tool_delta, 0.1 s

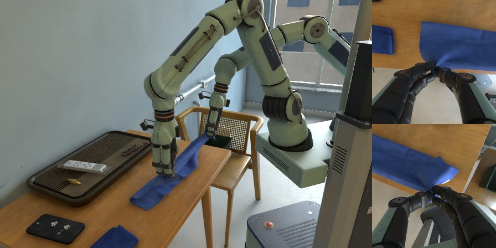R 86 510 1058, -24 96 -15, 19 20 96, 0, tips 0 -14 176, 15 4 178, -15 6 178. L -74 485 741, 0 100 0, 34 0 94, 0, tips 0 11 177, 15 -7 178, -15 -8 178. Camera 1384, -1 41 91, 100 4 0

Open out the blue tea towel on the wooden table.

R501497475506507500500t500519491i500486493m500486494 L499495486500500499500t500478489i500515492m500516492
